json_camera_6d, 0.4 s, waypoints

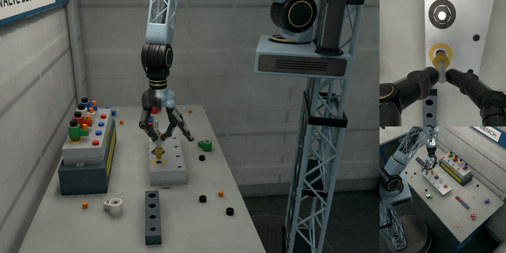R -106 31 1250, -1 92 39, 99 -3 10, 7, tips 0 -17 175, 30 95 176, 0 13 178, -30 107 171. Base. Camera 684, 1 -92 -39
{"arm": {"position": [-0.106, 0.031, 1.250], "rotation": [-0.110, -0.386, 0.916, 0.994, -0.034, 0.105], "gripper": 0.007, "thumb": [0.000, -0.017, 0.175], "index": [0.030, 0.095, 0.176], "middle": [0.000, 0.013, 0.178], "ring": [-0.030, 0.107, 0.171]}, "base": [0.000, 0.000, 0.000]}

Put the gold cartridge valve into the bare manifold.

{"arm": {"position": [-0.106, 0.036, 1.253], "rotation": [-0.141, -0.386, 0.912, 0.990, -0.045, 0.134], "gripper": 0.000, "thumb": [0.000, -0.004, 0.170], "index": [0.030, 0.096, 0.176], "middle": [0.000, -0.008, 0.168], "ring": [-0.030, 0.107, 0.171]}, "base": [0.000, 0.000, 0.000]}
